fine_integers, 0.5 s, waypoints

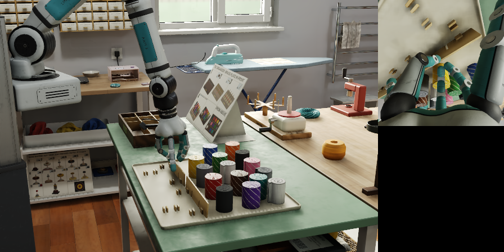R 419 -256 863, 14 -5 -99, 93 -33 15, 13, tips 0 -14 147, 113 -37 129, 8 12 147, -8 12 147, -112 -37 129. Base. Camera -382 -1441 1396, 56 78 -28, 81 -59 -1
41875,-25600,86264,24591,17466,1381,1275,0,-1427,14676,11262,-3674,12936,837,1185,14680,-811,1183,14679,-11245,-3656,12910,0,0,0

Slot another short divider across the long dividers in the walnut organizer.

41921,-25566,84536,24579,17464,1379,1229,0,-1426,14680,11221,-3653,12976,824,1181,14681,-798,1178,14681,-11239,-3652,12939,-11,13,1
